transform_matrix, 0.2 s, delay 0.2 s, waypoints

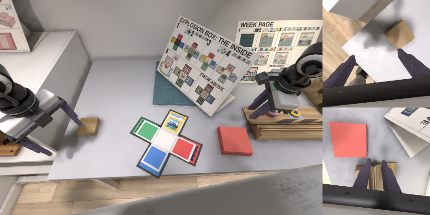R 383 -414 115, 13 -4 -99, 93 -35 13, 28. L 401 280 118, 0 0 -100, 79 -62 0, 114. Base. Head -10 54. Camera 142 -13 564, 58 -10 -81, -17 -98 0
right matrix: 0.347 0.929 0.128 0.383 0.938 -0.345 -0.037 -0.414 0.010 0.133 -0.991 0.115; gripper: 0.028
left matrix: 0.618 0.787 0.001 0.401 0.787 -0.618 -0.001 0.280 0.000 0.001 -1.000 0.118; gripper: 0.114
base: 0.000 0.000 0.000
head: -0.173 0.941

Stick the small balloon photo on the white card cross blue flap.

right matrix: 0.188 0.972 0.138 0.343 0.982 -0.186 -0.029 -0.564 -0.003 0.141 -0.990 0.124
left matrix: 0.624 0.781 0.001 0.401 0.781 -0.624 0.004 0.280 0.004 -0.001 -1.000 0.118
head: -0.173 0.940
